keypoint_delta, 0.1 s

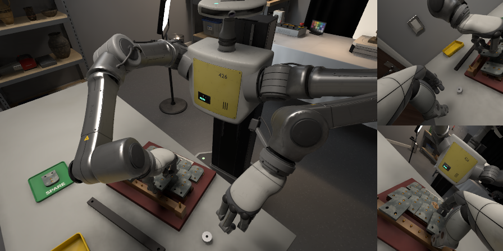R -96 509 373, 0 100 1, 52 -1 85, 53, tips 13 16 134, 26 85 136, 7 85 136, -11 44 66. L 92 462 240, 0 100 0, 79 0 61, 35, tips 14 -25 134, 25 -76 135, 7 -77 135, -11 -43 71. Base. Camera 589, -2 64 77, 100 4 0

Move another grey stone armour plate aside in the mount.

R524500492511502521496498495t500503500i500498500m500498500r500500500 L500500500504500502496500497t500500499i500500500m500500499r500500500 B500500500
